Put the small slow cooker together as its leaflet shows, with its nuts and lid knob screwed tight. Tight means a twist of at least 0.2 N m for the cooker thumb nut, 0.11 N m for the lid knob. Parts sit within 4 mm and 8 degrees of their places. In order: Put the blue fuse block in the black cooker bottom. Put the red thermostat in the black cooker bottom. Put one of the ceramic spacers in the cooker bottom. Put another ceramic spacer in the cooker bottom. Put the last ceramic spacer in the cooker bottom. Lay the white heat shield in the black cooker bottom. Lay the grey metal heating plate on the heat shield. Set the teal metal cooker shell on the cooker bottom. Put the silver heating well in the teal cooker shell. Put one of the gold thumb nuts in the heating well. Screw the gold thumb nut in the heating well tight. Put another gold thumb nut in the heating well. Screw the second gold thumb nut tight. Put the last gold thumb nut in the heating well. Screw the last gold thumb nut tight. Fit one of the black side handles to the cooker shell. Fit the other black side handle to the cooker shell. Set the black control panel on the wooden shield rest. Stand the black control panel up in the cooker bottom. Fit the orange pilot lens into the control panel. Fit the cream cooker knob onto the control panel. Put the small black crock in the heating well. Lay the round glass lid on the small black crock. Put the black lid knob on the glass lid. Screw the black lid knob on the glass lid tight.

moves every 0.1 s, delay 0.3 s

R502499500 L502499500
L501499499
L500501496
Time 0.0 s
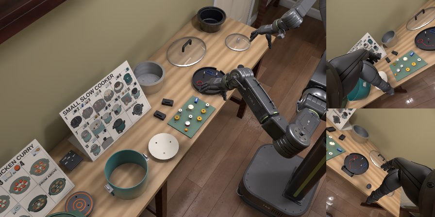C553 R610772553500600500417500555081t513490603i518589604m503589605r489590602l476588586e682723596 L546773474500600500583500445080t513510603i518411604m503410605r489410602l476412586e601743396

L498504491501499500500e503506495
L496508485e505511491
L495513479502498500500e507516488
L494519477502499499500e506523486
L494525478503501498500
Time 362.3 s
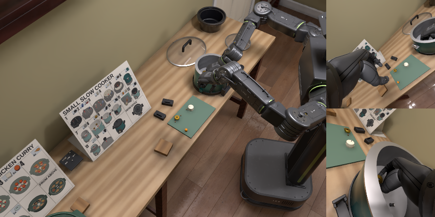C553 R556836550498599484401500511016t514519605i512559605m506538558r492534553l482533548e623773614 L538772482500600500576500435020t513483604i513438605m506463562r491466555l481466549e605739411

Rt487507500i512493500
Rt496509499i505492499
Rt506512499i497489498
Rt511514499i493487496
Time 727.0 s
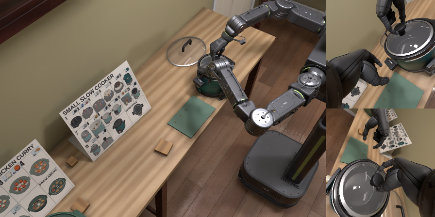C553 R559800555500600501409500458015t502519605i524556605m505537558r491535552l482534546e644759605 L543802522500600500549500413022t513485605i513437605m505464562r492466555l482467550e588772436

Rt501496500i499505500
Rt507495500i493506500
Rt512495500i488505500
Rt512496500i489503500
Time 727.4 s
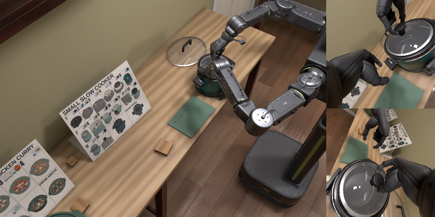C553 R560800555500600501409500458018t498518605i527559605m505537558r491535552l482534546e644759605 L543802522500600500549500413022t513485605i513437605m505464562r492466555l482467550e588772436

Rt500501500i500500501m500500501
Rt503500499i497501500m500499504r500500502l500500501
Rt503500499
Rt505506500i496499500r500498503l501498503
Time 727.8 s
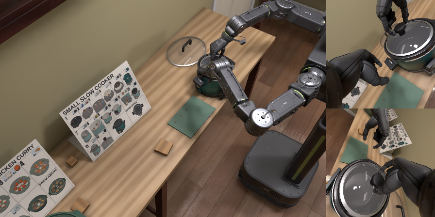C553 R559800555500600501409500458026t510513605i515565605m505537558r491535552l482534546e644759605 L543802522500600500549500413022t513485605i513437605m505464562r492466555l482467550e588772436

Rt502505500i498496500
Ri499495500
Rt501498500i500495500l500500501
Rt501504499
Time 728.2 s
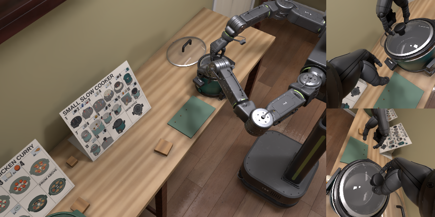C553 R559800555500600501409500458021t512516605i513564605m505536562r491534555l482533549e644759605 L543802522500600500549500413022t513485605i513437605m505464562r492466555l482467550e588772436

Rt501511498i501491498m500500498r500501498l500501499
Rt501517497i502486497m500500497r500500497l501500498
Rt501517496l501500498
Rt501517496i502485496m500500497r500500498l501500498
Rr500500498l501500498
Rm500500497r500500498l500500498
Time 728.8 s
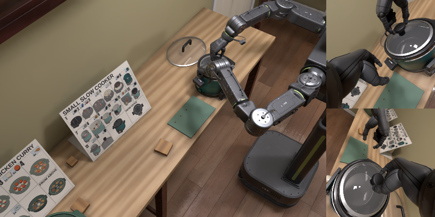C553 R559800555500600501409500458019t513517604i513561605m505536560r491534553l482533548e644759605 L543802522500600500549500413022t513485605i513437605m505464562r492466555l482467550e588772436

Rr500500498l500500498
hold
Rm500500498r500500498l500501498
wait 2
Rm500501498r500501498l500501499
hold
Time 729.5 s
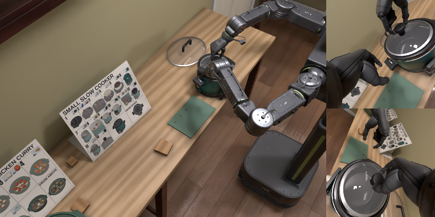C553 R559800555500600501409501458019t513518604i513561605m505537554r492534549l482534544e644759605 L543802522500600500549500413022t513485605i513437605m505464562r492466555l482467550e588772436

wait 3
Rr500501500
hold
hold
Rt501508498i501492498m500500501r500499501l500500501
Rt500496500i500504500m500500502r500499502
Rt498496500i502505500l500499502
Rt492498500i507503500m500500502r500500502
Rt486502500i513498500m500500502l501500502
Rt484506500i515493500r500500502
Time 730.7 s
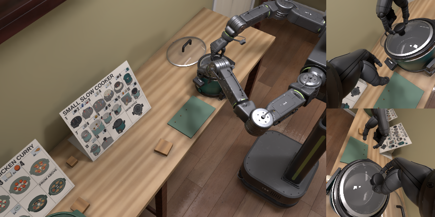C553 R559800555500600501409501458023t512515604i514564605m505537554r492534549l482534544e644759605 L543802522500600500549500413022t513485605i513437605m505464562r492466555l482467550e588772436

Rt489508500i510492500m500500502
Rt499511500i502490499l500500501
Rt508515500i494486498
Rt512517499i491484496
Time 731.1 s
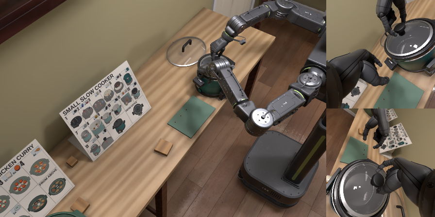C553 R559800555500600501409500458018t495518605i529560605m505537557r492534551l482534546e644759605 L543802522500600500549500413022t513485605i513437605m505464562r492466555l482467550e588772436

Rt514512500i492488497m500500501r500499501
Rt514511499
Rt515511498i493488495
Rt514513497i492488495
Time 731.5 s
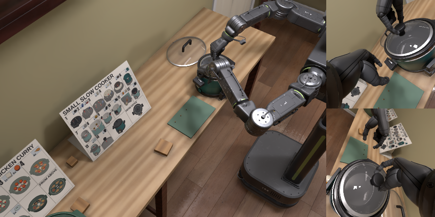C553 R560800555500600501409500458010t497523605i527555605m505537558r492534552l482534547e644759605 L543802522500600500549500413022t513485605i513437605m505464562r492466555l482467550e588772436

Rt514514496i491488495
Rt514515496
Rt513517495i493486495
Rt512518495i495485496l500499501
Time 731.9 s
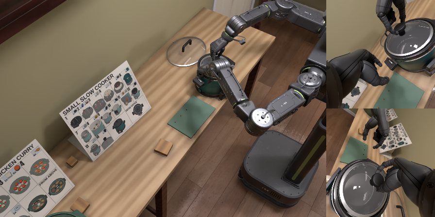C553 R559800555500600501409500458016t503519605i522558605m505537558r492533552l482534547e644759605 L543802522500600500549500413022t513485605i513437605m505464562r492466555l482467550e588772436

hold
Rt503500499i497502500
Rt501497500i498504500
Rt500496500i499505500
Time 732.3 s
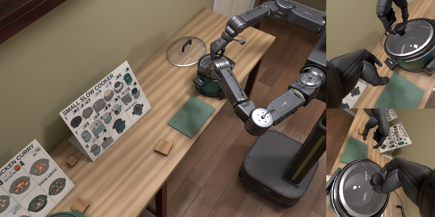C553 R559800555500600501409500458019t513517605i513561605m505537558r492533553l482533548e644759605 L543802522500600500549500413022t513485605i513437605m505464562r492466555l482467550e588772436

Rt495498500i504503500
Rt488501500i512500500
Rt483505500i517495500
Rt484508499i515493500
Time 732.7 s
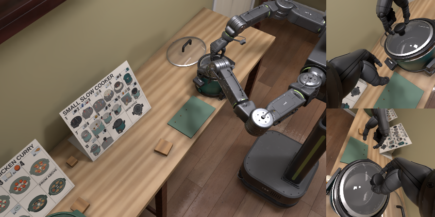C553 R559800555500600501409500458025t513513605i512565605m505537558r492533553l482533548e644759605 L543802522500600500549500413022t513485605i513437605m505464562r492466555l482467550e588772436

Rt493510500i507491500
Rt504514500i497487498
Rt511517499i491484496
Rt515512500
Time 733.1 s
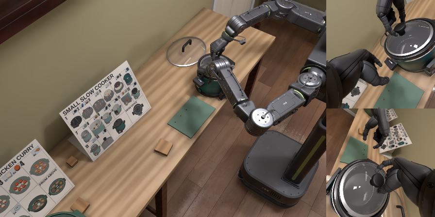C553 R559800555500600501409500458015t495520604i530559605m505537558r492533553l482533548e644759605 L543802522500600500549500413022t513485605i513437605m505464562r492466555l482467550e588772436

hold
Rt514511499i492488496
Rt514512498
Rt515513496i492488495
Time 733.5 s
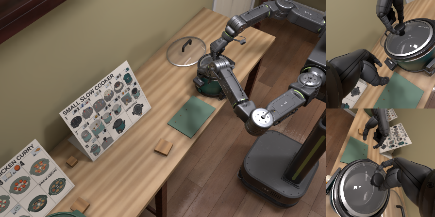C553 R559800555500600501409500458011t498522605i527555605m505537558r492533553l482533548e644759605 L543802522500600500549500413022t513485605i513437605m505464562r492466555l482467550e588772436

R502500500t515515496i492487495
Rt514516495i492487495
Rt513518495i493486495
Ri496485496
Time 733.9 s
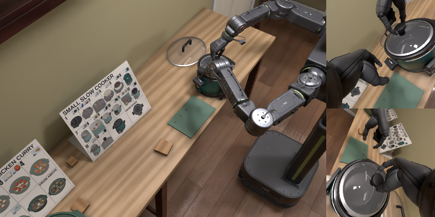C553 R559800555500600501409500458017t504518605i522558605m505537558r492533553l482533548e644759605 L543802522500600500549500413022t513485605i513437605m505464562r492466555l482467550e588772436

Rt504501499i496501500
Rt502498499i498504500
Rt501496500i499505500
Rt498498500i502504500
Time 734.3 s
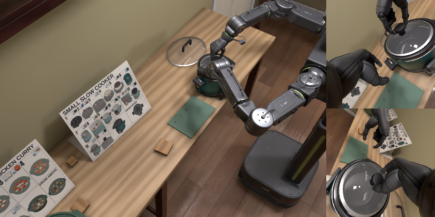C553 R559800555500600501409500458020t513516605i512561605m505537558r492533553l482533548e644759605 L543802522500600500549500413022t513485605i513437605m505464562r492466555l482467550e588772436

Rt491500500i509501500
Rt484504500i515496500
Rt483508500i517493500
Rt489509500i510492500
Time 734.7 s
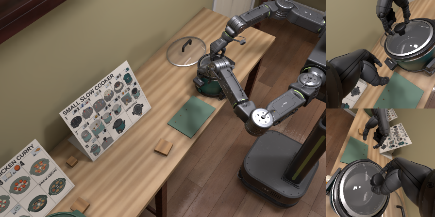C553 R559800555500600501409500458026t511513604i515566605m505537558r492533553l482533548e644759605 L543802522500600500549500413022t513485605i513437605m505464562r492466555l482467550e588772436

Rt500512500i501489499
Rt509516499i493485497
Rt512517499i491484496
Rt514511500i492488497
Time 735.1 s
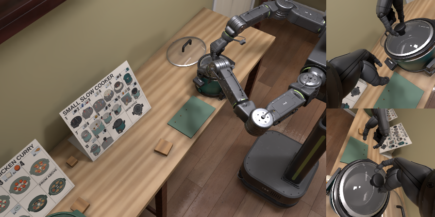C553 R559800555500600501409501458011t496523605i529555605m505537558r492533553l482533548e644759605 L543802522500600500549500413022t513485605i513437605m505464562r492466555l482467550e588772436

Rt514511499i492488496
Rt515511498
Rt515513497i492488495
Rt515514496i492488495
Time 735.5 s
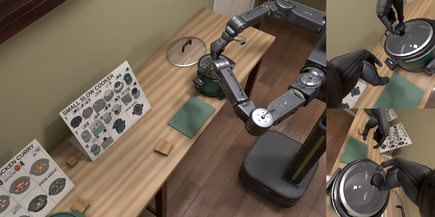C553 R559800555500600501409500458013t499521605i526556606m505537558r492533553l482533548e644759605 L543802522500600500549500413022t513485605i513437605m505464562r492466555l482467550e588772436

Rt514516496i491487495
Rt514517495
Ri495485496
Rt510519495
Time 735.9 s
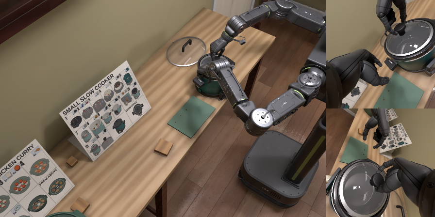C553 R559800555500600501409500458018t506517605i520559605m505537558r492533553l482533548e644759605 L543802522500600500549500413022t513485605i513437605m505464562r492466555l482467550e588772436

Rt503500499i497503500
Rt501497500i498505500
Rt499497500i499505500
Rt494498500i506503500
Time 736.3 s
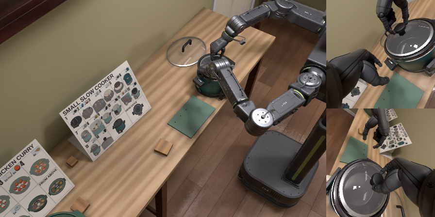C553 R559800556500600501409500458020t514516605i512561605m505537558r492533553l482533548e644759605 L543802522500600500549500413022t513485605i513437605m505464562r492466555l482467550e588772436

Rt486502500i513499500
Rt482506500i517494500
Rt486509500i513492500
Rt496511499i505490499
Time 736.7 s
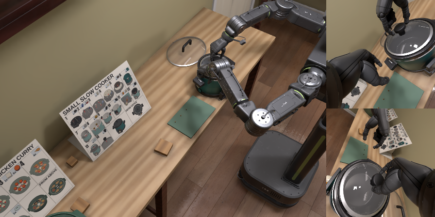C553 R559800555500600501409500458025t508514605i518565605m505537558r492533553l482533548e644759605 L543802522500600500549500413022t513485605i513437605m505464562r492466555l482467550e588772436

Rt507514500i496487498
Rt512516499i492484496
Rt514511500i492488497
Rt514511499
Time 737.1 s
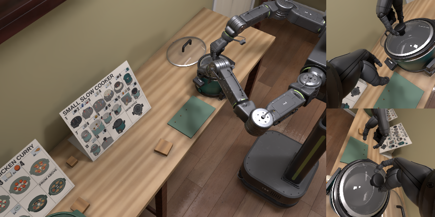C553 R559800555500600501409500458010t496523604i529555605m505537558r492533553l482533548e644759605 L543802522500600500549500413022t513485605i513437605m505464562r492466555l482467550e588772436

Rt514511499i491489496
Rt514513497
Rt514514497i491488495
Rt514515496i492487495
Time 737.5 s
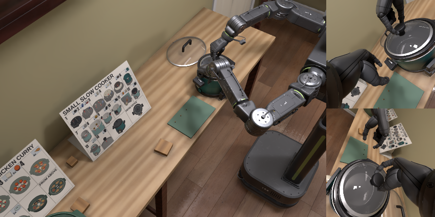C553 R559800555500600501409500458013t500521605i526556605m505537558r492533553l482533548e644759605 L543802522500600500549500413022t513485605i513437605m505464562r492466555l482467550e588772436

Rt514516495i493486495
Rt512518495i495485496
Rt510519495
Rt504501499i497501500
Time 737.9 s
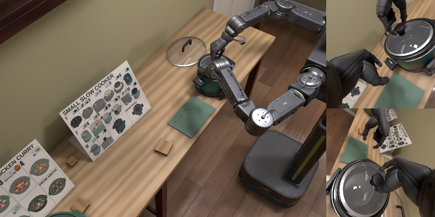C553 R559800555500600501409500458019t508517605i517560605m505537558r492533553l482533548e644759605 L543802522500600500549500413022t513485605i513437605m505464562r492466555l482467550e588772436

Rt502498499i498504500
Rt501496500i499505500
Rt497498500i503504500
Rt489500500i510500500
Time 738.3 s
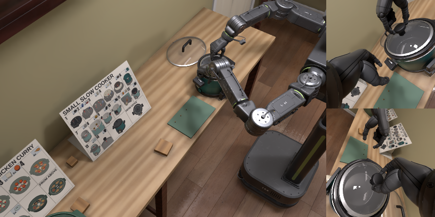C553 R559800555500600501409500458022t514515604i512562605m505537558r492533553l482533548e644759605 L543802522500600500549500413022t513485605i513437605m505464562r492466555l482467550e588772436

Rt483505500i516496500
Rt483508500i516493500
Rt491509500i509491500
Rt502513500i499488498
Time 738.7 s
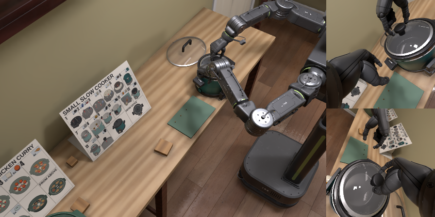C553 R559800555500600501409500458022t501515605i525563605m505537558r492533553l482533548e644759605 L543802522500600500549500413022t513485605i513437605m505464562r492466555l482467550e588772436

Rt510516499i492484496
Rt512517498i491485495
Rt514511500i492488497
Rt514511499i492489496
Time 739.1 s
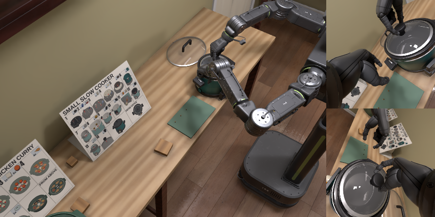C553 R559800555500600501409500458010t496523605i529554605m505537558r492533553l482533548e644759605 L543802522500600500549500413022t513485605i513437605m505464562r492466555l482467550e588772436

Rt515511498i492489496
Rt515513497i492488495
Rt515514496i492487495
Rt514516496i492487496
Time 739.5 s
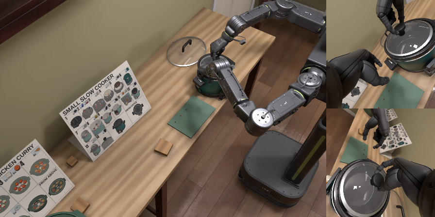C553 R559800555500600501409500458013t500521605i526556605m505537558r492533553l482533548e644759605 L543802522500600500549500413022t513485605i513437605m505464562r492466555l482467550e588772436

Rt513517495i493486496
Rt512518495i495485496
Rt509519495
Rt503499500i497503500
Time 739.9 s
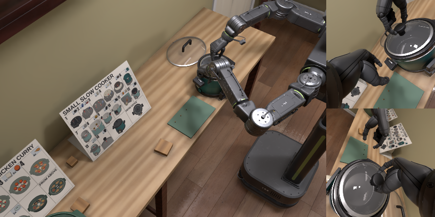C553 R559800555500600501409500458019t509517605i517560605m505537558r492533553l482533548e644759605 L543802522500600500549500413022t513485605i513437605m505464562r492466555l482467550e588772436

Rt502497500i498506500
Rt500497500i500505500
Rt493499500i507503500
Rt486503500i515498500
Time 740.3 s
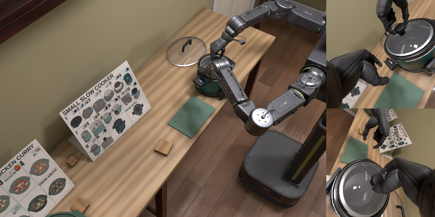C553 R559800555500600501409500458024t513514605i512564605m505537558r492533553l482533548e644759605 L543802522500600500549500413022t513485605i513437605m505464562r492466555l482467550e588772436

Rt483507500i517493500
Rt488509499i512492499
Rt497511500i502489499
Rt507515500i494486498
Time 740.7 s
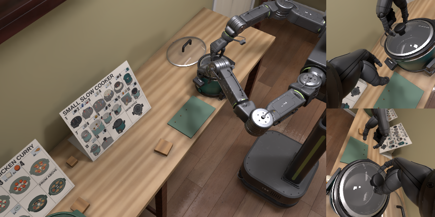C553 R559800555500600501409500458022t500516605i526563606m505537558r492533553l482533548e644759605 L543802522500600500549500413022t513485605i513437605m505464562r492466555l482467550e588772436

Rt512517498i491484496
Rt514512500i492488497
Rt514511499
Rt515511499i492489496
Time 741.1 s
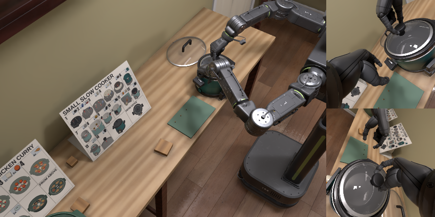C553 R559800555500600501409500458009t497524605i528554605m505537558r492533553l482533548e644759605 L543802522500600500549500413022t513485605i513437605m505464562r492466555l482467550e588772436

R502500500t516512497i492489495
Rt516513497i491488495
Rt516515496i492488495
Rt515516496i493487496
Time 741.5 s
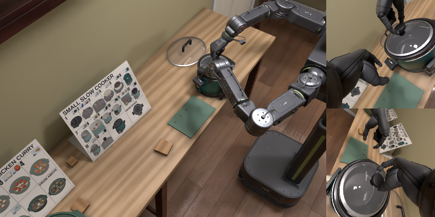C553 R559800555500600501409500458014t500521605i525556605m505537558r492533553l482533548e644760605 L543802522500600500549500413022t513485605i513437605m505464562r492466555l482467550e588772436

Rt514518495i495486496
Ri496485496
Rt507516496i498487497
Rt504507498i498496499
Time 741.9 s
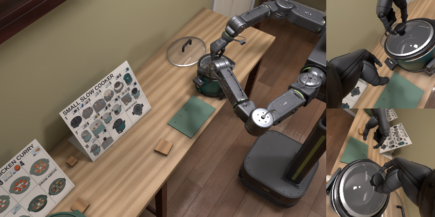C553 R559800555500600501409500458019t507517605i516560605m505537558r492533553l482533548e644760605 L543802522500600500549500413022t513485605i513437605m505464562r492466555l482467550e588772436

Rt503498500i499504500
Rt503497500i499505500
Rt502497500
Rt500498500i501502500
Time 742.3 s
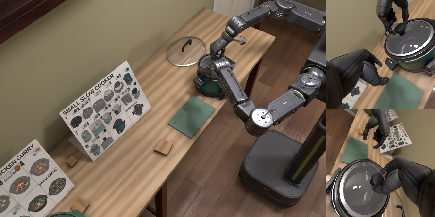C553 R560800555500600501409500458021t512516604i512562605m505537558r492533553l482533548e644760605 L543802522500600500549500413022t513485605i513437605m505464562r492466555l482467550e588772436

Rt498499500
Rt499500500i501500500
Rm500500501
Rm500499504r500500502l500500501
hold
Rt500499500i500501500l500500501
Rr500501502l501500502
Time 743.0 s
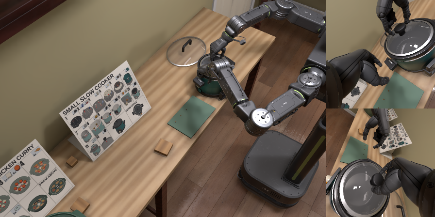C553 R559800555500600501409500458026t513513604i513566605m505537559r492533553l482533548e644759605 L543802522500600500549500413022t513485605i513437605m505464562r492466555l482467550e588772436

Rr500501501
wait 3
Rt500504500i500497500
Rt500505500i500495500
Rt500505500
Rt499500500i500495500
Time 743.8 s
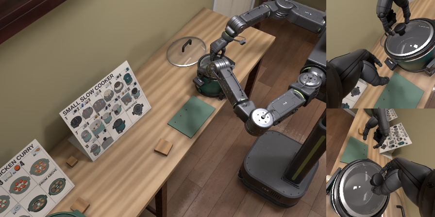C553 R559800555500600501409500458026t513513604i513566605m505536562r492534555l482533550e644759605 L543802522500600500549500413022t513485605i513437605m505464562r492466555l482467550e588772436

Rt500501500i500499500
Rt500510498i501491498m500500499r500500499l500500499
Rt501520496i502483496m500500497r500500497l500500498
Rt502525493i503478493
Rm500500497l500500498
Rt502525493i503477493m500500497r500500498l501500498
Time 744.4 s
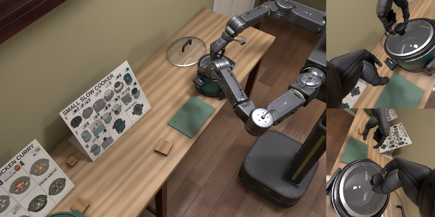C553 R559800555500600501409501458020t513516604i513561605m505536561r492534554l482533549e644759605 L543802522500600500549500413022t513485605i513437605m505464562r492466555l482467550e588772436

Rt502524493r500500498
Rm500500497r500500498l500500498
Rr500500498l500500498
hold
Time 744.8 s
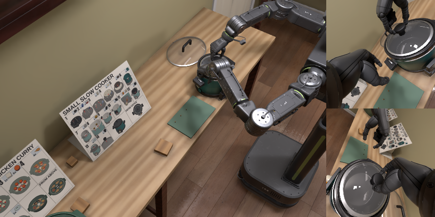C553 R560800555500600501409500458019t513517604i512560605m505536557r492534551l483533547e644759605 L543802522500600500549500413022t513485605i513437605m505464562r492466555l482467550e588772436

Rm500500498r500500498l500500498
hold
R502501500
R502502500m500501499r499501499l500501499
R502503500500503500500
R501504501500506500500
R501504501500509500500
R501503501500510500500r500501499l500501499
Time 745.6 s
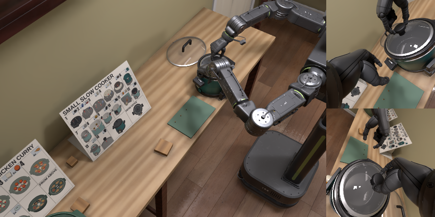C553 R560800555500600501409500459019t513517604i512561605m505537553r492534548l482534544e644760605 L543802522500600500549500413022t513485605i513437605m505464562r492466555l482467550e588772436

R501502501500511500500
R501502501500511500500
R501502501500511500500
R501503501500510500500
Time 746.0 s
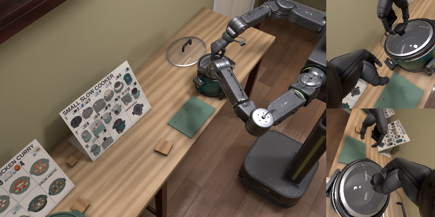C553 R560800555500600501406500466019t511518604i513561605m505537553r491535547l482535543e644758605 L543802522500600500549500413022t513485605i513437605m505464562r492466555l482467550e588772436

Rt507524493r500501500
R501502501
hold
Rt509524493
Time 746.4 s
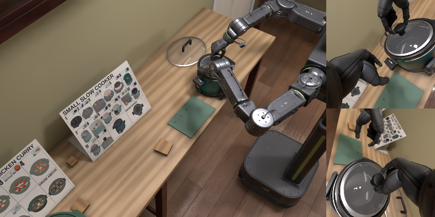C553 R560800555500600500403500477019t509518604i513560605m505537553r491536547l482535543e644757604 L543802522500600500549500413022t513485605i513437605m505464562r492466555l482467550e587772436

hold
hold
R501501501501496500500
R501501501501492500500
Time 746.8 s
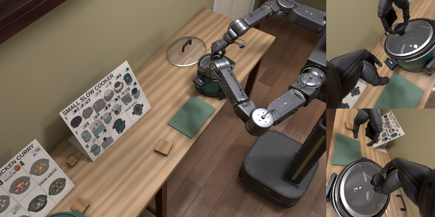C553 R560800555500600500402500478019t509517604i513560605m505537553r492536547l482535543e644757604 L543802522500600500549500413022t513485605i513437605m505464562r492466555l482467550e587772436

R501502502501489500500t509525493
R501502502501489500500
R501502501500492500500
hold
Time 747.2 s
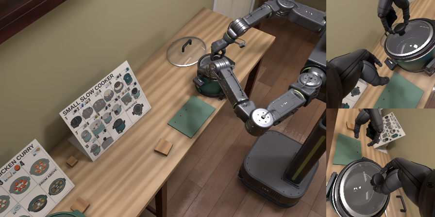C553 R560800555500600501404500474019t511517604i513560605m505537553r492536547l482535543e644758605 L543802522500600500549500413022t513485605i513437605m505464562r492466555l482467550e587772436

hold
hold
hold
R501499500
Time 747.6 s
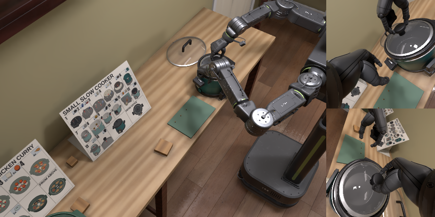C553 R559800555500600501406500465019t514517605i513560605m505537553r492536547l482535543e644759605 L543802522500600500549500413022t513485605i513437605m505464562r492466555l482467550e588772436

hold
hold
hold
Rt504525492
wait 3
